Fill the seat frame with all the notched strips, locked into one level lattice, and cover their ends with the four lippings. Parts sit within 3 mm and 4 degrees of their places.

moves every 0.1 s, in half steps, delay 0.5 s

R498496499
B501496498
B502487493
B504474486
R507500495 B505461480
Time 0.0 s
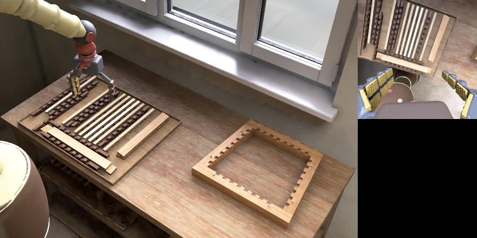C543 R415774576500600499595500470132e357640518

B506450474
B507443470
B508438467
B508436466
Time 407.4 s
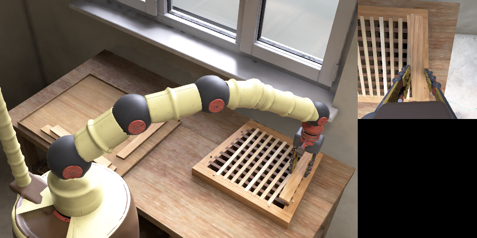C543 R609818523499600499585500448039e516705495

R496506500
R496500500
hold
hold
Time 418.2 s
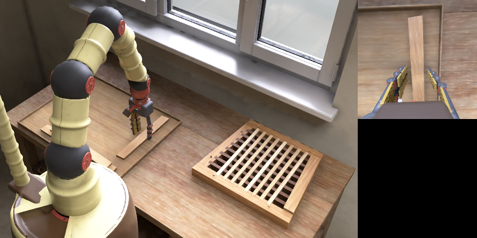C543 R458838592500600499580499440057e442677540

hold
hold
R502498497
R505498496
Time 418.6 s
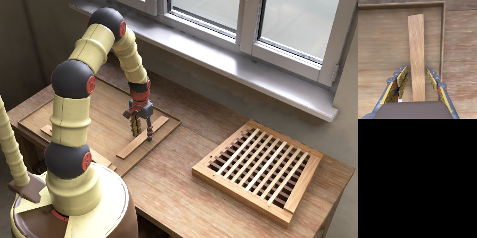C543 R458840592500600499580499440057e442678541

hold
hold
hold
hold
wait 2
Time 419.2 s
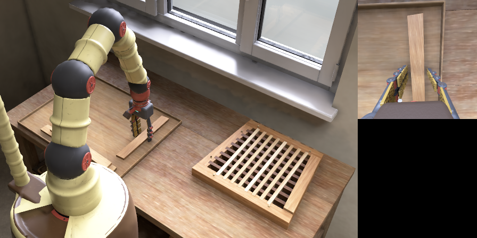C543 R458840592500600499580499440057e442679541

hold
hold
R501496498500500500477
hold
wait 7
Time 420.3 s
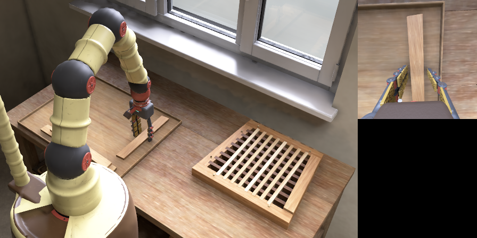C543 R458840592500600499580499440057e442679541

R499498497500500500493
hold
hold
hold
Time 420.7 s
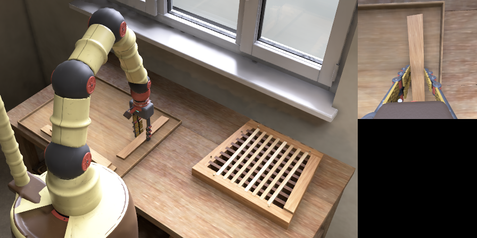C543 R458840592500600499580499440039e442679541

hold
hold
hold
R502490497
R502482497
